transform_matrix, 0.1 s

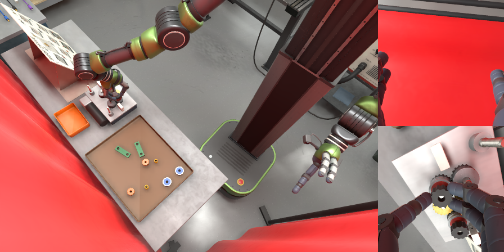R 462 -560 943, 0 -1 -100, 91 -41 0, 18, tips 0 -19 145, 12 16 146, -12 16 146. L 360 214 1215, 100 0 7, 7 0 -100, 126, tips 0 75 145, 12 -74 147, -12 -74 147. Base. Camera 721 22 1857, -36 -24 -90, -67 74 7
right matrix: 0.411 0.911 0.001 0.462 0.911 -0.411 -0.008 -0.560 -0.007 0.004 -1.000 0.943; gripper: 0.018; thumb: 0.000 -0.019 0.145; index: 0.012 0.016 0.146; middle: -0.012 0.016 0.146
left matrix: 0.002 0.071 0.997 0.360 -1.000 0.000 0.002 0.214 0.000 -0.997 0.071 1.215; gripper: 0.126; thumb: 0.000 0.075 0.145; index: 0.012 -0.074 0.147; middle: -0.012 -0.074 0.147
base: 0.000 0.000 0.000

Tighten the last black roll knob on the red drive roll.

right matrix: 0.858 0.514 0.002 0.461 0.514 -0.858 0.000 -0.559 0.001 0.001 -1.000 0.943; gripper: 0.003; thumb: 0.000 -0.010 0.142; index: 0.012 0.009 0.144; middle: -0.012 0.008 0.144
left matrix: 0.002 0.073 0.997 0.360 -1.000 -0.002 0.002 0.214 0.002 -0.997 0.073 1.216
